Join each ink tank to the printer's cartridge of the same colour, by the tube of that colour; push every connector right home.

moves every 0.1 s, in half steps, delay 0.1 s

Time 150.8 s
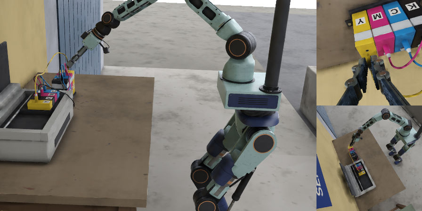C522 R403642736433574501498500400010e524547717

R500504500
R500504500
R500504500
R500504500
R500504500
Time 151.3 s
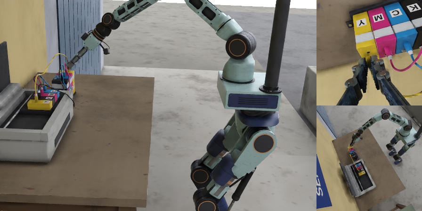C522 R403643736433574501498500400010e524548718

R500504498
R500504500
R500504500
R502506500
R502506500
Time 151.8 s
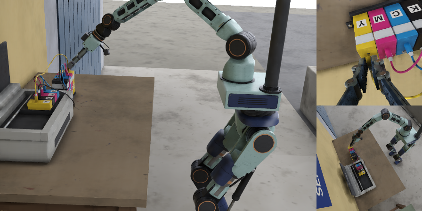C522 R403644736433574501498500400011e524548718

R502506500
R502508500
R500510500
R500510500
R500510500
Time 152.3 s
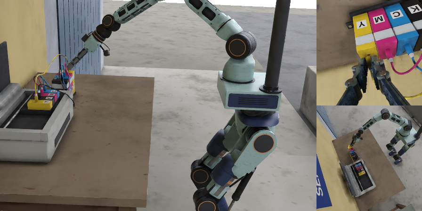C522 R403645736432574501498500400011e524548718

R500512500
R500514500
R500514500
R500516500
R500518500
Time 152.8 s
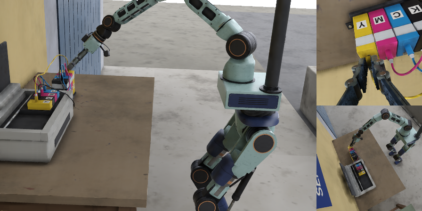C522 R403645736432573501498500400011e524549719

R500518500
R500520500
R500516500
R500516500
hold
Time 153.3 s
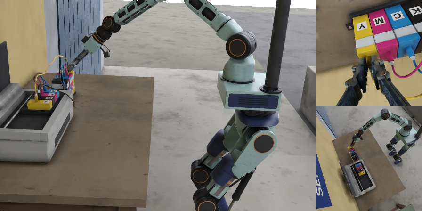C522 R403647736432573501498500400011e524549719

hold
R500514500
R500512500
R500508500
R500504500
R502502500
R502500500
hold
R500498500
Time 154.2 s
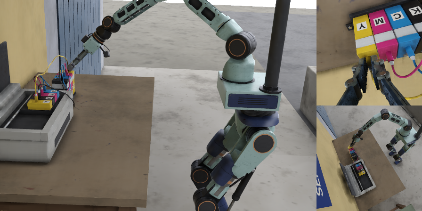C522 R403646736433574501498500400011e524549719

hold
R500496500
R502494500
R500492500
hold
R500492502
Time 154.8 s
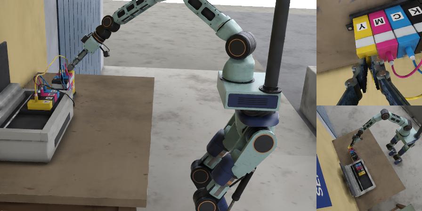C522 R403646736433575501498500400011e524549718

hold
hold
hold
hold
R502498500500500500500
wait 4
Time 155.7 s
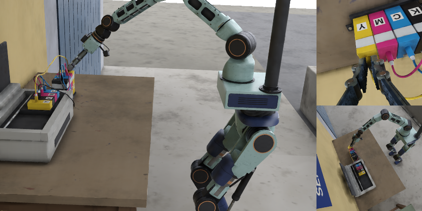C522 R403646736434575501498500400011e523549718

R500498500
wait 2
R500500500500500500515
R500500500500500500513
hold
R502502500
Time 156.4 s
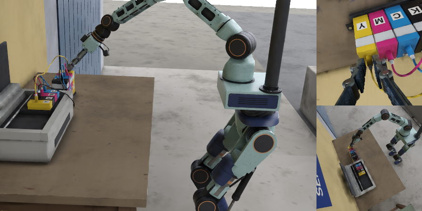C522 R403646736434575501498500400023e523549718

hold
hold
R510482499500500502500
R522462501
R534446500
R542446499
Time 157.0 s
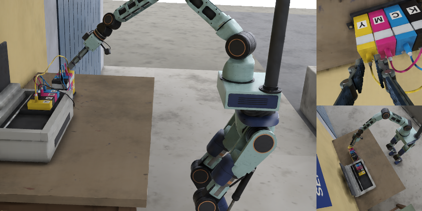C522 R405642736433574501498500400024e526546718

R548450499
R552458497500500500540
R556464494500500500540
R557466490500500500540
R561468490498500498540
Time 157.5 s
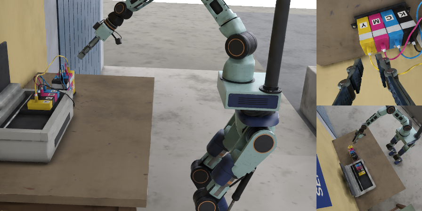C522 R418630735433574501498500400035e539533717

R565472490498500498540
R569478490500500498540
R571480487500500500540
R573484485500500500540
R573488485500498498534
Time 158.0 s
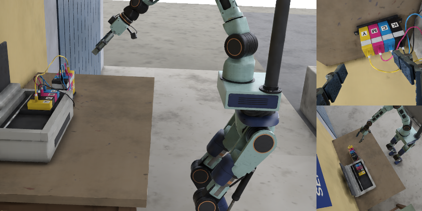C522 R436622732432574502497500400105e555522714

R559494486
R542498491
R522502497
hold
hold
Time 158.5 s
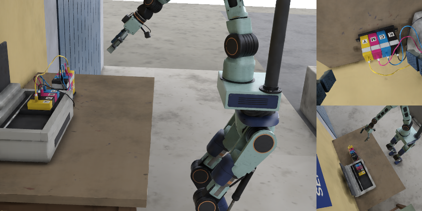C522 R450620729433574501498500400138e567517712

hold
hold
hold
R500500500
hold
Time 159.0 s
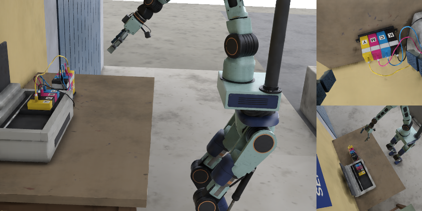C522 R450621729433574501498500400138e567517712

hold
hold
hold
hold
hold
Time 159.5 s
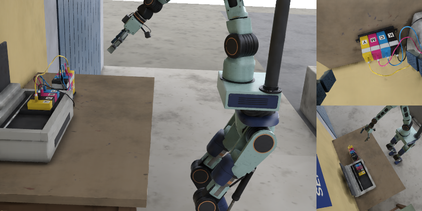C522 R450621729433574501498500400138e567517712

done
